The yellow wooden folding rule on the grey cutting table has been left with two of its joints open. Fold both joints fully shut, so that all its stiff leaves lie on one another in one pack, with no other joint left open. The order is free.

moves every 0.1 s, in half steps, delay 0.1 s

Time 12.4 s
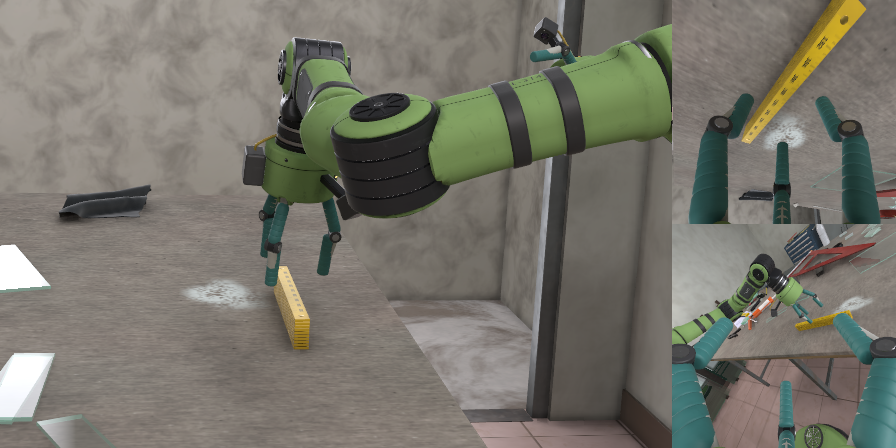C512 R556532611421507439440508579102e657567626 L487577562488597522463516409078e511534483

L500448498541500523500
L500454498537500520500
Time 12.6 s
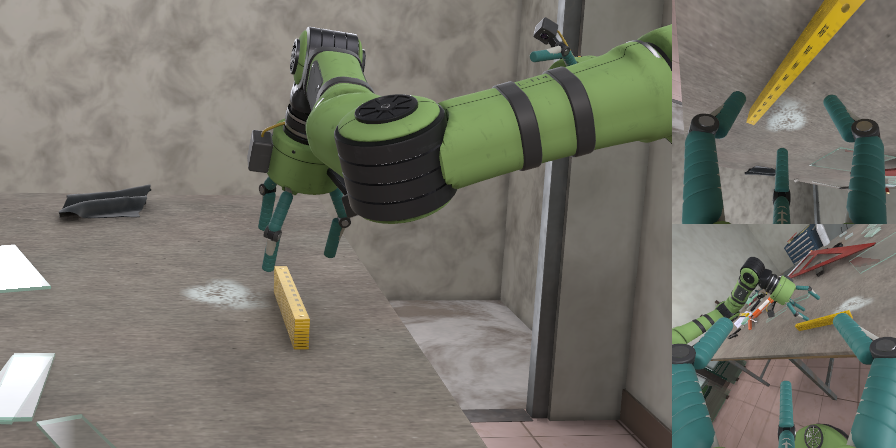C512 R556532611421507439440508579102e657567626 L487572562482592533461525411084e512534476

L500464498530500517500
L500476498521500511500
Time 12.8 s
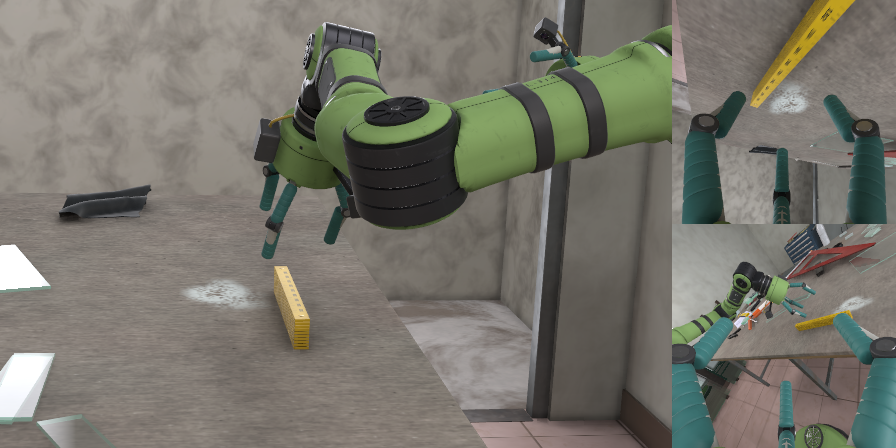C512 R556532611421507439440508579102e657567626 L487567561476586544460532414084e513533469

L502490500
hold
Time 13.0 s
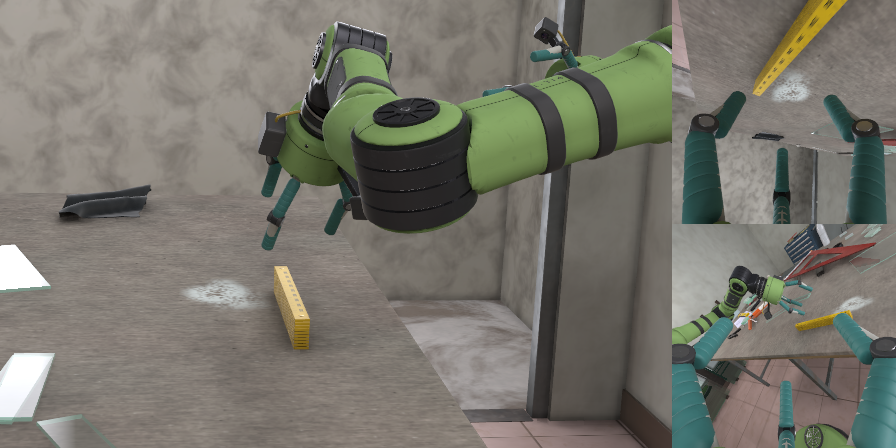C512 R556532611421507439440508579102e657567626 L487565561472582550458537417084e514533465

hold
hold
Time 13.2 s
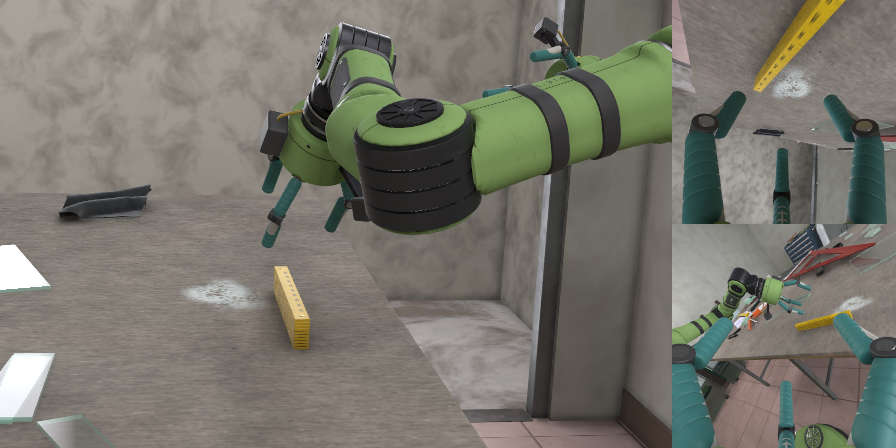C512 R556532611421507439440508579102e657567626 L487564561472581552458538418084e515533464

L500500500
hold
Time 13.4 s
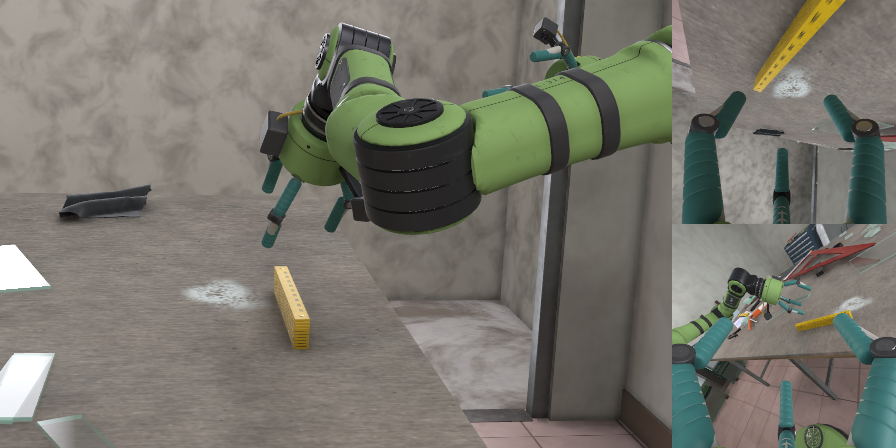C512 R556532611421507439440508579102e657567626 L487564561472581552458538418084e515533464

hold
hold
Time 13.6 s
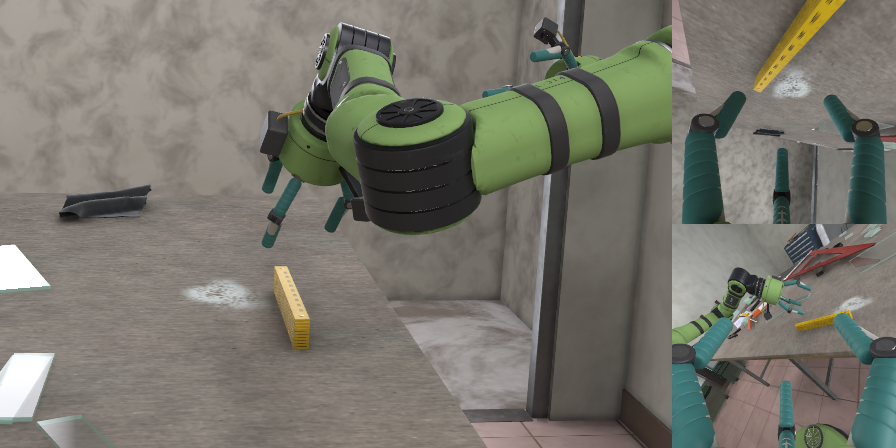C512 R556532611421507439440508579102e657567626 L487564561472581552458538418084e515533464

hold
hold
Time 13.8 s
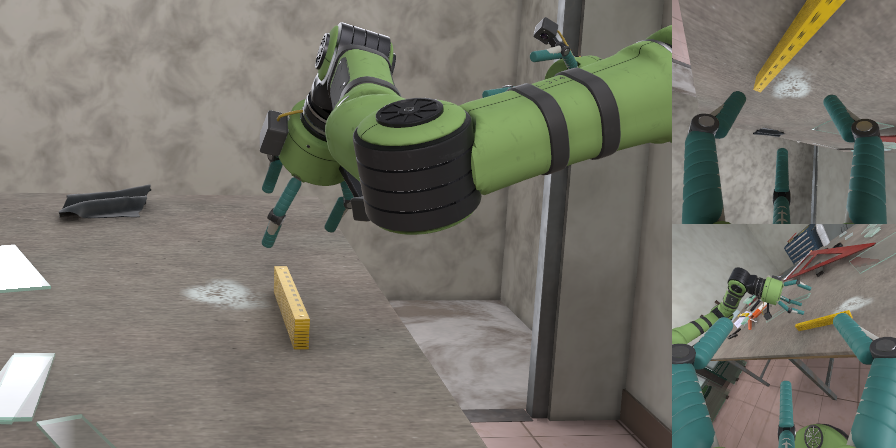C512 R556532611421507439440508579102e657567626 L487564561472581552458538418084e515533464

hold
hold
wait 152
done
